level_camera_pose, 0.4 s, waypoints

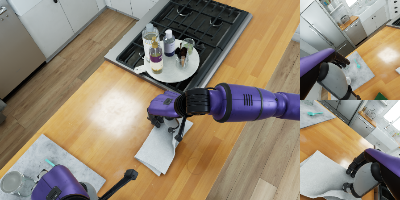R -18 1027 475, 5 100 -4, -81 6 58, 39, tips 26 51 217, 37 116 219, 7 116 219, -22 113 213, -48 117 191. L -269 747 123, 0 100 0, 82 0 -57, 168, tips 26 18 216, 37 -182 218, 7 -183 219, -22 -184 213, -49 -181 180. Camera 1060, -7 85 52, 100 9 0
R496757369505600496419506558039t500500500i500500500m500500500r500500500l500500500 L433687281500600500582500443168t500500500i500500500m500500500r500500500l500500500

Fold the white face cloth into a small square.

R497757368507600495419508558053t500493500i499510500m500509501r500507500l500507500
